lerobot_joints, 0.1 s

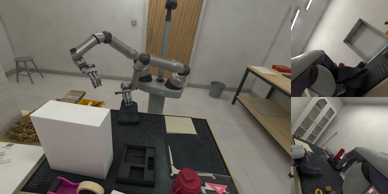R joints 24 38 72 55 75 -113, 550 -284 180, 21 50 -84, 33 77 55, 60, tips 16 13 137, 26 89 138, 5 90 138, -15 90 133. L joints -51 83 104 -93 105 162, 497 -70 55, 61 56 -56, -53 -23 -82, 8, tips 15 -37 137, 23 -60 139, 6 -62 140, -12 -56 135. Camera 1281 368 654, -81 -31 -50, -40 91 7
{"right_j1.pos": 23.6, "right_j2.pos": 38.3, "right_j3.pos": 71.8, "right_j4.pos": 54.7, "right_j5.pos": 74.6, "right_j6.pos": -113.3, "right_grip.pos": 57, "right_thumb_x.pos": 16.5, "right_thumb_y.pos": 13.1, "right_thumb_z.pos": 137.1, "right_index_x.pos": 26.0, "right_index_y.pos": 89.5, "right_index_z.pos": 138.1, "right_middle_x.pos": 5.5, "right_middle_y.pos": 90.3, "right_middle_z.pos": 137.8, "right_ring_x.pos": -15.3, "right_ring_y.pos": 90.3, "right_ring_z.pos": 133.3, "left_j1.pos": -51.2, "left_j2.pos": 83.2, "left_j3.pos": 104.1, "left_j4.pos": -93.3, "left_j5.pos": 104.8, "left_j6.pos": 162.1, "left_grip.pos": 8, "left_thumb_x.pos": 14.9, "left_thumb_y.pos": -36.8, "left_thumb_z.pos": 137.1, "left_index_x.pos": 23.2, "left_index_y.pos": -60.3, "left_index_z.pos": 139.5, "left_middle_x.pos": 5.5, "left_middle_y.pos": -62.4, "left_middle_z.pos": 140.2, "left_ring_x.pos": -12.2, "left_ring_y.pos": -56.1, "left_ring_z.pos": 134.8}

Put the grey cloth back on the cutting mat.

{"right_j1.pos": 23.6, "right_j2.pos": 38.3, "right_j3.pos": 71.8, "right_j4.pos": 54.7, "right_j5.pos": 74.6, "right_j6.pos": -113.4, "right_grip.pos": 57, "right_thumb_x.pos": 16.6, "right_thumb_y.pos": 12.4, "right_thumb_z.pos": 137.1, "right_index_x.pos": 26.0, "right_index_y.pos": 90.2, "right_index_z.pos": 137.7, "right_middle_x.pos": 5.5, "right_middle_y.pos": 90.7, "right_middle_z.pos": 137.9, "right_ring_x.pos": -15.5, "right_ring_y.pos": 90.3, "right_ring_z.pos": 133.3, "left_j1.pos": -52.2, "left_j2.pos": 85.5, "left_j3.pos": 103.1, "left_j4.pos": -91.8, "left_j5.pos": 104.6, "left_j6.pos": 163.3, "left_grip.pos": 0, "left_thumb_x.pos": 20.8, "left_thumb_y.pos": -75.9, "left_thumb_z.pos": 119.0, "left_index_x.pos": 21.2, "left_index_y.pos": -33.6, "left_index_z.pos": 127.3, "left_middle_x.pos": 5.5, "left_middle_y.pos": -45.5, "left_middle_z.pos": 131.3, "left_ring_x.pos": -11.5, "left_ring_y.pos": -52.9, "left_ring_z.pos": 133.4}
